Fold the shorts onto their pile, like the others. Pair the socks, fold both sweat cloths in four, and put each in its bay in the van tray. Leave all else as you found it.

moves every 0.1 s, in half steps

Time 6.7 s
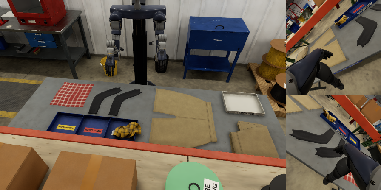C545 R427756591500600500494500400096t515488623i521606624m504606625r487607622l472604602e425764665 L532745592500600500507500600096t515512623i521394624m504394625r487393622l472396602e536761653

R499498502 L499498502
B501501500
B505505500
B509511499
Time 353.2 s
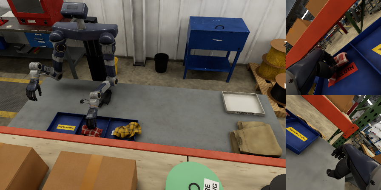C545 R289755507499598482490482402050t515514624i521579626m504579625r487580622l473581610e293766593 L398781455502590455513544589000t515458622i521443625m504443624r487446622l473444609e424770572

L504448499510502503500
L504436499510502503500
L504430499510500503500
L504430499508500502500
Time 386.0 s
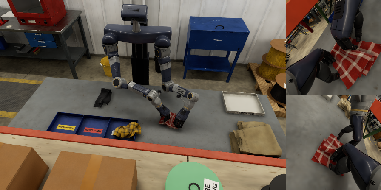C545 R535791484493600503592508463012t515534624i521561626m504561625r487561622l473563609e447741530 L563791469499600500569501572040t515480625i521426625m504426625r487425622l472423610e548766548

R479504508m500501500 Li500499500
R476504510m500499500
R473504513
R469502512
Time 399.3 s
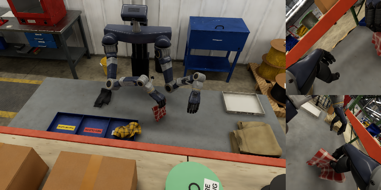C545 R525756486511599495589488455001t516543622i521559625m504559625r487555622l473557609e434744529 L579756473495599485533516593040t515480625i521425626m504425625r487425622l472423610e554762542

R435464508496518493500
R431468509496520493500
R426470510494522492500
R424476509496522493500
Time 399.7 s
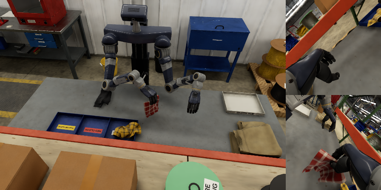C545 R510748487516598488579480442001t516543622i521559625m504559625r487555622l473557609e425750535 L579756473495599485533516593040t515480625i521425626m504425625r487425622l472423610e554762542

R425484507497522495500
R429488508497522497500
R431492507496520499500
R432496505498518499500
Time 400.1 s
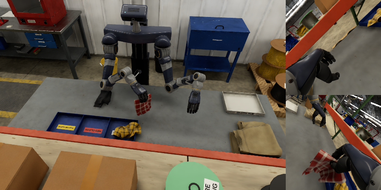C545 R494746489517597483568476431001t516543622i521559625m505559625r487555622l473557609e418755542 L579756473495599485533516593040t515480625i521425626m504425625r487425622l472423610e554762542

R430496503498520499500
R431498501498520499500e475512528
R431500501498518499500
R428500498498520499500
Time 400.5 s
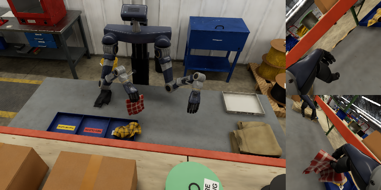C545 R481745488515597479558474423001t516543622i521559625m505559625r487555622l473557609e413759549 L579756473495599485533516593040t515480625i521425626m504425625r487425622l472423610e554762542

R428500496498520499500
R427498493498520501500
R428498491498520499500
R428498490498518499500
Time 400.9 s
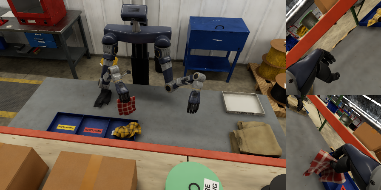C545 R465745487512596476545473415001t515543622i521559625m505559625r487555622l473557609e410763557 L579756473495599485533516593040t515480625i521425626m504425625r487425622l472423610e554762542

R426498489498518499500
R428498490498520499500
R431498488498520499500
R433498487500518500500
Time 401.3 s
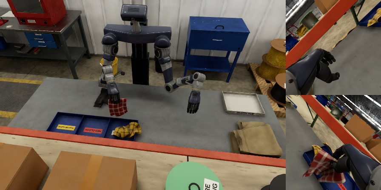C545 R447745483509596472530471409001t515543622i521559625m505559625r487555622l473557609e409764561 L579756473495599485533516593040t515480625i521425626m504425625r487425622l472423610e554762542

R436496485500518500500
R438496484498518499500
R439498482498516499500e486498506
R437500480498516499500e483494501
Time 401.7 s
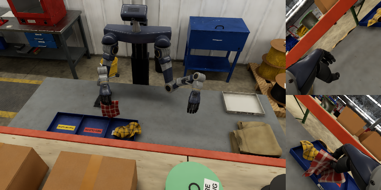C545 R433745479506595471518470406001t515543622i521559625m505559625r487555622l473557609e406764563 L579756473495599485533516593040t515480625i521425626m504425625r487425622l472423610e554762542

R436500475500518500500
R436500471500518500500
R435502465499516502500
R438504461499516502500
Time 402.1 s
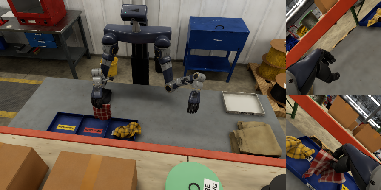C545 R418745472502596471505470405001t515543622i521559625m505559625r487555622l473557609e403762561 L579756473495599485533516593040t515480625i521425626m504425625r487425622l472423610e554762542

R443502459498516499500
R448504458498516499500
R451504454499514502500
R458506452499512502500
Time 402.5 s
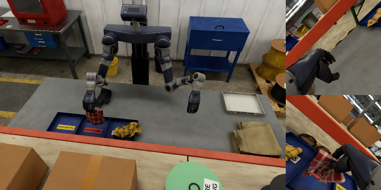C545 R406746462498595470494470405001t515543622i521559625m505559625r487555622l473557609e400759557 L579756473495599485533516593040t515480625i521425626m504425625r487425622l472423610e554762542

R466508453500512500500
R473516457498510499500
R482520461498506501500
R490520470500504500500
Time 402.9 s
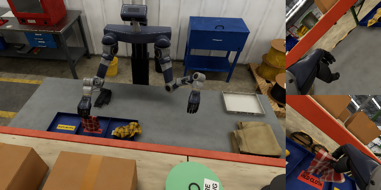C545 R400750451496596471488470405001t515543622i521559625m505559625r487555622l473557609e399756553 L579756473495599485533516593040t515480625i521425626m504425625r487425622l472423610e554762542

R494514479
R496506491
hold
hold
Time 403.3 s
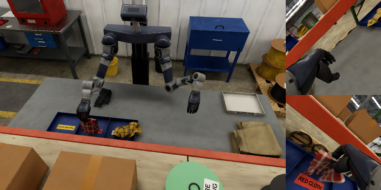C545 R399752448496596471487471405001t515543622i521559625m505559625r487555622l473557609e399755551 L579756473495599485533516593040t515480625i521425626m504425625r487425622l472423610e554762542

hold
hold
hold
R501500502
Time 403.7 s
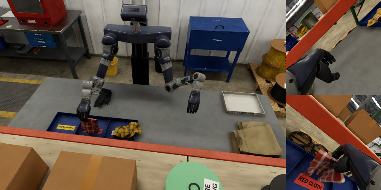C545 R399752448496596471487471405001t515543622i521559625m505559625r487555622l473557609e399756551 L579756473495599485533516593040t515480625i521425626m504425625r487425622l472423610e554762542

hold
hold
hold
R499498502
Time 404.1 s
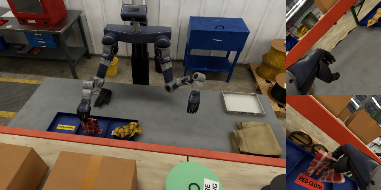C545 R399752448496596471487471405001t515543622i521559625m505559625r487555622l473557609e400756551 L579756473495599485533516593040t515480625i521425626m504425625r487425622l472423610e554762542

hold
hold
R499500496498502499500
R498500487
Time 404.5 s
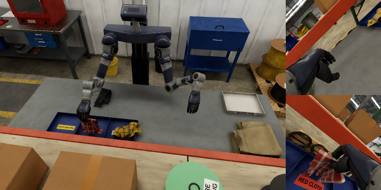C545 R399752448496595470486470406001t515543622i521559625m505559625r487555622l473557609e400756551 L579756473495599485533516593040t515480625i521425626m504425625r487425622l472423610e554762542

R499504481498500501500
R502508480496500501500
R502510480494500500500
R499512481494502500500
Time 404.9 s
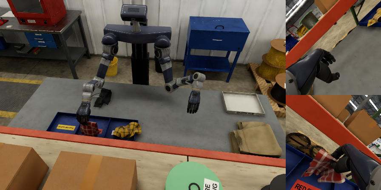C545 R399754442496594467486467407001t515543622i521559625m505559625r487555622l473557609e400755550 L579756473495599485533516593040t515480625i521425626m504425625r487425622l472423610e554762542

R498514485493502502500
R498516487491500502500
R497520489491500502500e501506511
R496522493489500501500
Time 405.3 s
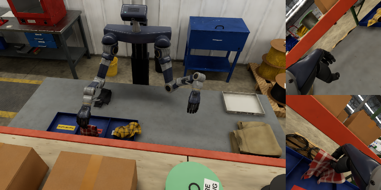C545 R399758438494592461486461409001t515543622i521559625m505559625r487555622l473557609e401756551 L579756473495599485533516593040t515480625i521425626m504425625r487425622l472423610e554762542

R498522501491500502500
R502522509494500500500
R502516515494500500500
R503516520494500500500
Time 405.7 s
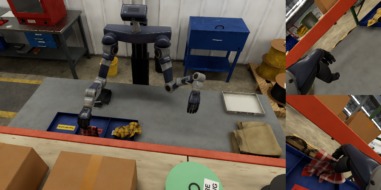C545 R399763440494590457486456411001t515543622i521559625m505559625r487555622l473557609e403760556 L579756473495599485533516593040t515480625i521425626m504425625r487425622l472423610e554762542

R503516524494500500500
R503516526496500501500
R503518524496500501500
R504520522496500501500
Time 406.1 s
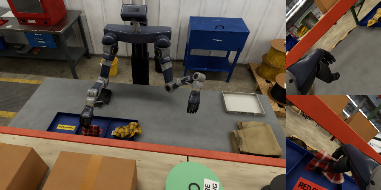C545 R400767445493588453487453413001t515543622i521559625m505559625r487555622l473557609e406764563 L579756473495599485533516593040t515480625i521425626m504425625r487425622l472423610e554762542

R502518521
R502516521498500499500
R502516521498500501500
R502518521498500501500
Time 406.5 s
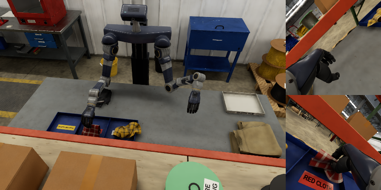C545 R401771449493587452487451414001t515543622i521559625m505559625r487555622l473557609e410767568 L579756473495599485533516593040t515480625i521425626m504425625r487425622l472423610e554762542

R502516521
R502516521498500499500
R502518521
R503516520498500499500
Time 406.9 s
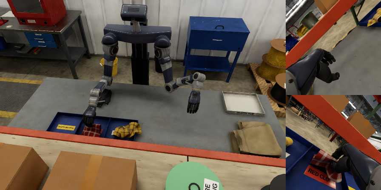C545 R401775453493587450487450414001t515543622i521559625m505559625r487555622l473557609e413769574 L579756473495599485533516593040t515480625i521425626m504425625r487425622l472423610e554762542

R503516520
R502518521
R502516521
R502514521502500501500
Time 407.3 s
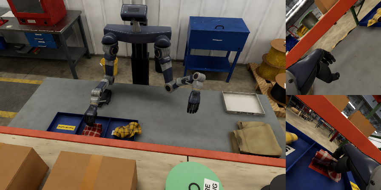C545 R402779458493586450487450415001t515543622i521559625m505559625r487555622l473557609e417771579 L579756473495599485533516593040t515480625i521425626m504425625r487425622l472423610e554762542

R502516521
R502518521502500499500
R501516519502500499500
R502512515504500499500
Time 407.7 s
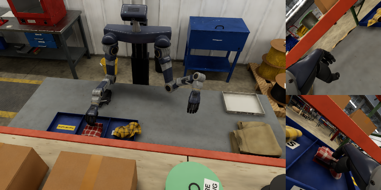C545 R402783462493588452487452413001t515543622i521559625m505559625r487555622l473557609e420772582 L579756473495599485533516593040t515480625i521425626m504425625r487425622l472423610e554762542

R500508513
R500506508
R498504506
hold
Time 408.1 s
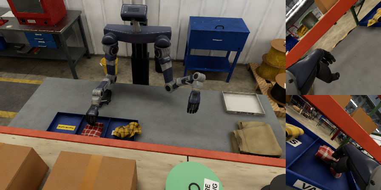C545 R402784463493588453487453413001t515543622i521559625m505559625r487555622l473557609e421772584 L579756473495599485533516593040t515480625i521425626m504425625r487425622l472423610e554762542

hold
hold
R500506506502500501500
R499512510504498499500
R500512515507498498500
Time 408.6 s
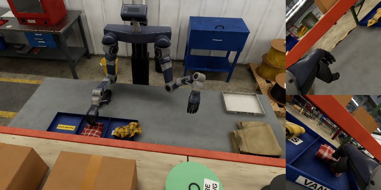C545 R402786464494589455487455412001t515543622i521559625m505559625r487555622l473557609e421772584 L579756473495599485533516593040t515480625i521425626m504425625r487425622l472423610e554762542

R501508517511500499500t502513495
R501500517513500498500t501505498i500496499m500499499r500504500l499503500
R501492517515500498500t501496501i500499500m500501500r500506500l500506500
R501486517511500499500t500480502i500512500m499512500r501511500l500511500
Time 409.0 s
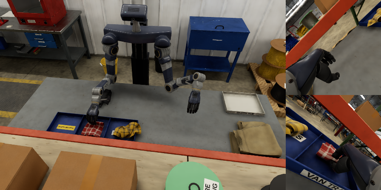C545 R403786468495593464487464408004t515541622i521559625m505560625r487559622l472561609e420772583 L579756473495599485533516593040t515480625i521425626m504425625r487425622l472423610e554762542

R501480517507500498500t500487503i500505501m499504501r500506500l500506500
R502476515506500500500t499483501i500512500m500510500r500510500l500510500
R500476513504500499500t500495500i500503500m500502500r500505500l500505500
R502476509504500499500t500492500i500508500m500508500r500509500l500509500
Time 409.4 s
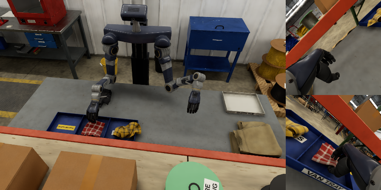C545 R404781471496595468486468406031t515524624i521570625m504570625r487569622l472572609e420772583 L579756473495599485533516593040t515480625i521425626m504425625r487425622l472423610e554762542

R500474506504500499500t500495500m500505500
R501474504504500499500
R501474504504500499500
R503474505504500499500
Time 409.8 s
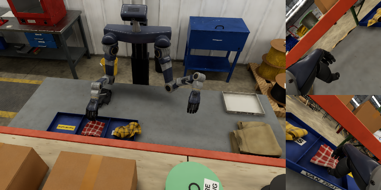C545 R404776472496596471486471405040t515520624i521574625m504574625r487574622l472577609e417771580 L579756473495599485533516593040t515480625i521425626m504425625r487425622l472423610e554762542

R503476503504500499500
R503474503504500499500
R505476504504500499500e478494481
R508476502504500499500e478492481
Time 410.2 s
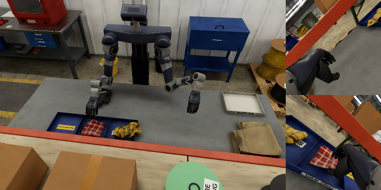C545 R405771472496597474486474404040t515520624i521574625m504575625r487575622l472577609e413770576 L579756473495599485533516593040t515480625i521425626m504425625r487425622l472423610e554762542

R508476502504500499500e481492480
R510476503504500499500
R510476501504500499500
R508476500
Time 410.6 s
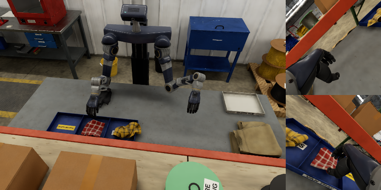C545 R407765472497597478486478404040t515520624i521574625m504575625r487575622l472577609e410768571 L579756473495599485533516593040t515480625i521425626m504425625r487425622l472423610e554762542

R508478502502500499500
R508484502
R506490502502500501500
R502494501
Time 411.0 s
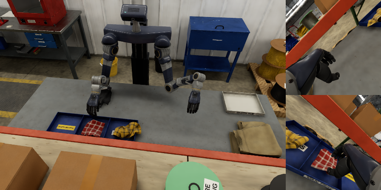C545 R409762472497598479486479403040t515520624i521574625m504575625r487575622l472577609e408767568 L579756473495599485533516593040t515480625i521425626m504425625r487425622l472423610e554762542

hold
hold
hold
L488502499495504503500i500501500m500501500
L474504495491510504500t500499500r500502500l500502500
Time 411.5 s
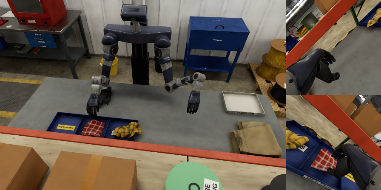C545 R409762472497598480486479403040t515520624i521574625m504575625r487575622l472577609e408766568 L578757473494598483534518592040t515480625i521425626m504425625r487425622l472423610e554763543

L460506493488516505500t501494499i500503499
L453510490485520508500t500497500i500503500m500503500r500502500
L449512489485522508500t500494499i500504499m500502499l500501500
L450510487485522508500t499500500i500502500m500503500r500502500l500502500
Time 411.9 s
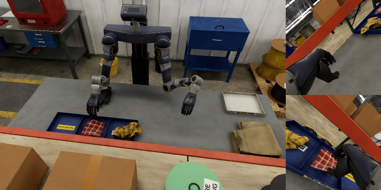C545 R409762472497598480486479403040t515520624i521574625m504575625r487575622l472577609e408766568 L568759470486596475546528584033t515476624i521429625m504428625r487428622l472425610e550765546

L450510487485520508500t500496500i500502500m500501500
L449514489486520511500t500501501m500502501r500502500l500502500
L448514491486518511500t501496500m500501500
L448516491487518509500t500501500m500502500r500501500l500501500
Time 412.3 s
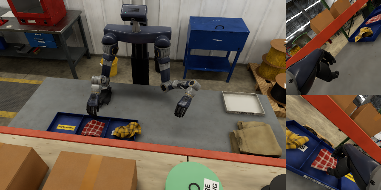C545 R409762472497598480486479403040t515520624i521574625m504575625r487575622l472577609e408766568 L556762466475591468555540573029t515475624i521431625m504430626r487430622l472427610e546767549

L451518490487518509500
L449518489488518511500r500501500l500501500
L449518489488518511500
L449518489488518511500r500501500l500501500
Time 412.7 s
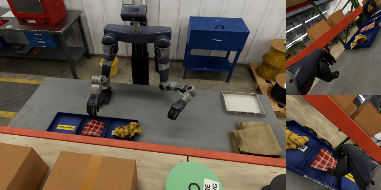C545 R409762472497598480486479403040t515520624i521574625m504575625r487575622l472577609e408766568 L544766463464586464561551560029t515475624i521431625m504431625r487431622l472428610e543768551

L448518491490516512500t500495499i500502500m500501500
L446518493490516512500t500499500i500501500l500501500
L446520493490518512500t500497500i500501500
L446520493490516514500t500501500r500501500
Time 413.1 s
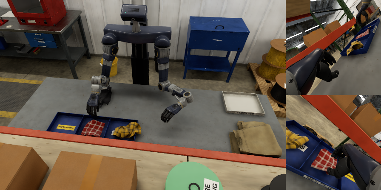C545 R409762472497598480486479403040t515520624i521574625m504575625r487575622l472577609e408766568 L532770461451579464563561548026t515473624i521432625m504432625r487431622l472429610e540769552

L446520493490516514500t500501500
L448524493492516512500
L448522491493514510500
L449522489493512510500
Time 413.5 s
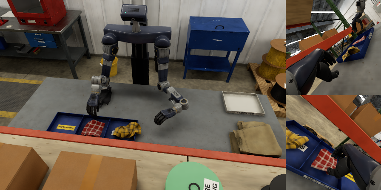C545 R409762472497598480486479403040t515520624i521574625m504575625r487575622l472577609e408767568 L521774459441573465562569537026t515474624i521432625m504432625r487432622l472429610e539769552

L448520491493512510500t501496500i500502500m500501500
L446520491495512509500t500501500i500499500m499500500
L448520485495510509500t500501500i500500501
L451520482495508509500i500499500
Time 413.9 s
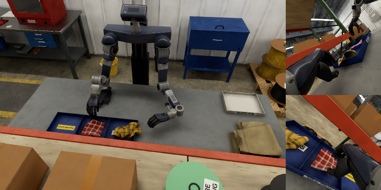C545 R409762472497598480486479403040t515520624i521574625m504575625r487575622l472577609e408767568 L507779456431566468559576528026t515473624i521432625m504432625r487432622l472429610e537768549

L455518483496508507500i500501500
L460514486496506505500m501500500
L472510490
L481508494499502502500
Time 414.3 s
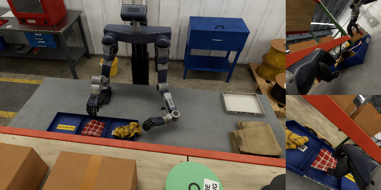C545 R409762472497598480486479403040t515520624i521574625m504575625r487575622l472577609e408767568 L498783452427562470557578523026t515474624i521433625m504432625r487432622l472429610e536766544

hold
L498498501
hold
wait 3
L502498501
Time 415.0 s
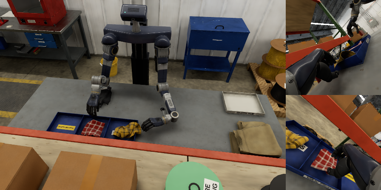C545 R409762472497598480486479403040t515520624i521574625m504575625r487575622l472577609e408767568 L497784452427561470557579523026t515474624i521433625m504432625r487432622l472429610e536766544

hold
hold
L501500502
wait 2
L495500503
L491502504
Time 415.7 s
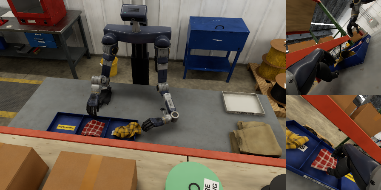C545 R409762472497598480486479403040t515520624i521574625m504575625r487575622l472577609e408767568 L497784452427561470557579523026t515474624i521433625m504432625r487432622l472429610e536766543

L487502502
L483504501
L483504501
L484502499
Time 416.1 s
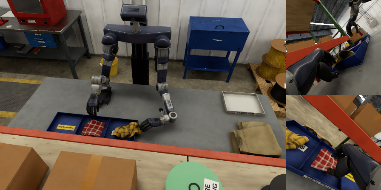C545 R409762472497598480486479403040t515520624i521574625m504575625r487575622l472577609e408767568 L494785452427561470557579523026t515474624i521433625m504432625r487432622l472429610e535766544

L482500497
L482500497
L485500496
L489498495
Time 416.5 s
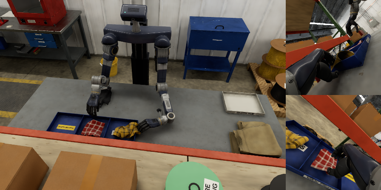C545 R409762472497598480486479403040t515520624i521574625m504575625r487575622l472577609e408767568 L490785450427562470557579523026t515474624i521433625m504432625r487432622l472429610e534766543

L491498495
L492500498
hold
hold
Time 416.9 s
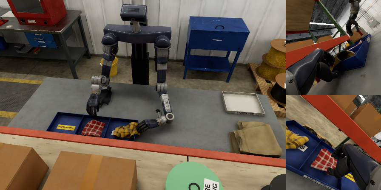C545 R409762472497598480486479403040t515520624i521574625m504575625r487575622l472577609e408767568 L488785449427562471557579523026t515474624i521433625m504432625r487432622l472429610e533765542

L502498501
hold
hold
hold
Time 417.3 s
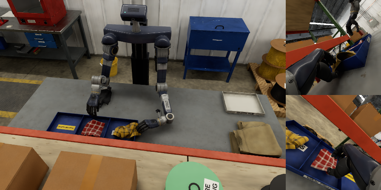C545 R409762472497598480486479403040t515520624i521574625m504575625r487575622l472577609e408767568 L488785449427561470557579523026t515474624i521433625m504432625r487432622l472429610e533765542

Lt500497500i500502500m500503500r500503500l500503500
Lt500496500m500501500r500506500l500507500
Lt500498500i500502500m500502500r500502500l501503500
Lt500496499i500503499m500502499r500505500l501505500
